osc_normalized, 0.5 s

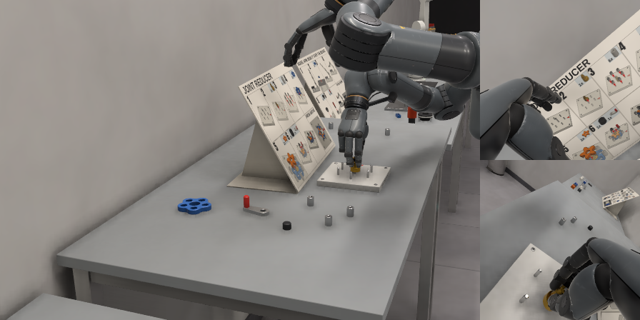R 401 9 872, -3 4 -100, 0 100 4, 6, tips 17 34 123, 24 55 125, 6 59 124, -13 42 57. L 503 51 1134, 0 0 -100, -100 0 0, 96, tips 17 13 122, 29 -106 123, 6 -107 125, -18 -107 121. Camera 48 1517 1373, 39 -87 -31, -91 -40 -3

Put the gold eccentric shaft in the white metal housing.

[-0.001, 0.001, -0.038, 0.000, 0.000, 0.000, 0.76, -0.014, -0.111, 0.032, 0.006, 0.065, 0.016, 0.000, 0.062, 0.019, 0.000, 0.000, 0.000, 0.000, 0.000, 0.000, 0.000, 0.000, 0.000, -1.00, 0.000, 0.000, 0.000, 0.000, 0.000, 0.000, 0.000, 0.000, 0.000, 0.000, 0.000, 0.000]
